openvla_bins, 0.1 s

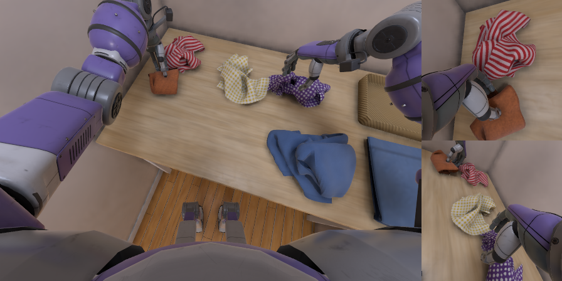R 261 -192 468, 0 37 93, -50 -81 32, 55, tips 15 12 124, 21 82 125, 4 82 125, -13 83 122. L -180 -272 591, 15 78 61, 23 58 -79, 40, tips 15 -19 124, 21 -74 125, 4 -75 125, -13 -75 122. Base. Head 0 69. Camera 1297, 0 -36 -93

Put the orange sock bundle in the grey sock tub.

128 128 128 128 128 128 146 128 128 128 128 128 128 128 128 128 128 128 128 128 125 124 130 127 128 158 128 128 128 128 127 128 128 127 128 128 127 128 128 128 128 128 128
